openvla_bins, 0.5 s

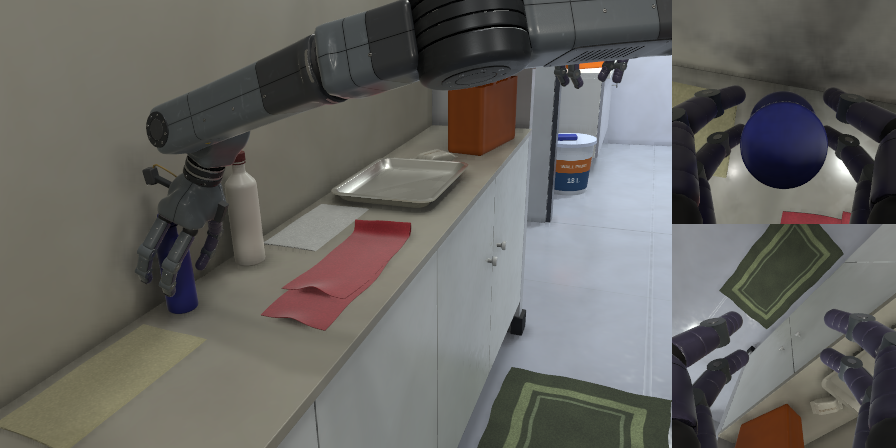R 558 -322 1280, 7 93 36, -95 17 -26, 79, tips 22 -49 176, 22 49 176, -22 49 176, -22 -49 176. L -267 73 975, -35 81 46, 32 -36 88, 75, tips 22 47 176, 22 -47 176, -22 -47 176, -22 47 176. Camera 1320, -7 -93 -36

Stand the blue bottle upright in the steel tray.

128 128 128 128 128 128 135 128 128 128 128 128 128 128 128 128 128 128 128 128 128 128 128 128 128 85 128 118 128 128 138 128 128 138 128 128 118 128
